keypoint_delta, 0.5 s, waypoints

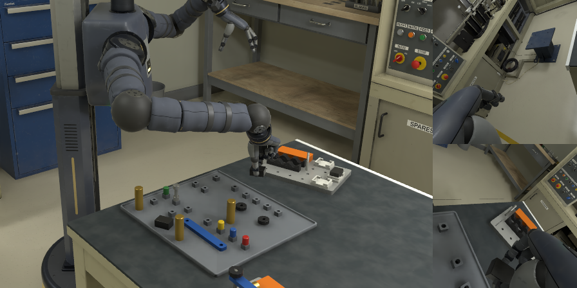R 137 716 1455, 4 100 3, 28 -4 96, 12, tips 15 28 124, 15 65 125, 6 45 64, -10 41 57, -22 41 51. L 93 546 2090, 0 100 0, -100 0 -3, 96, tips 15 12 123, 21 -106 124, 4 -106 125, -12 -107 122, -28 -104 102. Base. Camera 802, 1 41 91, 100 -3 0

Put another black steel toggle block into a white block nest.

R596472581520499520519497495t502522493i503479493m500500499r499500500l500501499 L500500500 B500500500
